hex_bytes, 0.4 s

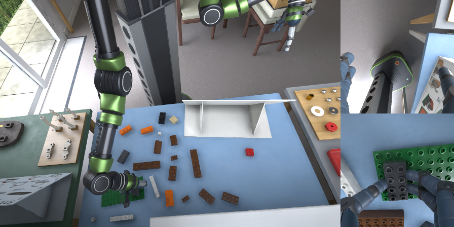R -240 837 125, -1 100 -1, -99 -1 -17, 25, tips 0 -22 143, 12 20 145, -12 20 145. L 463 612 740, 0 100 0, 4 0 -100, 126, tips 0 75 145, 12 -74 147, -12 -74 147. Base. Camera 863, -9 86 51, 99 10 0

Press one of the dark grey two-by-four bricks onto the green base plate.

800821657800800800C6780069289080092A86280092C8627FA81B7FE800800800000800800800800800800800800800800800800
